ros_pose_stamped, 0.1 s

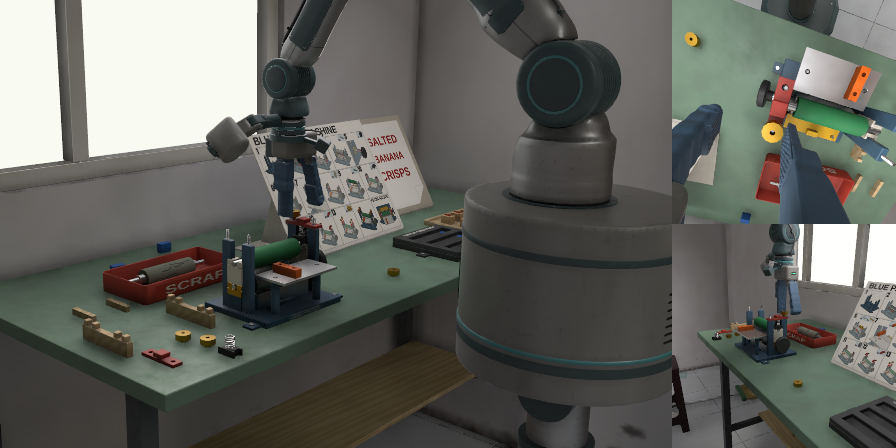R 558 14 164, 0 1 -100, 6 100 1, 72. Camera -431 1232 533, 57 -79 -24, -81 -59 2
pose: {position: {x: 0.5584, y: 0.0138, z: 0.1641}, orientation: {x: -0.031, y: -1.000, z: -0.003, w: 0.002}}
gripper: {position: 0.0717}

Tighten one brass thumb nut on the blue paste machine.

pose: {position: {x: 0.5722, y: 0.0099, z: 0.1649}, orientation: {x: -0.031, y: -1.000, z: 0.002, w: 0.001}}
gripper: {position: 0.0782}
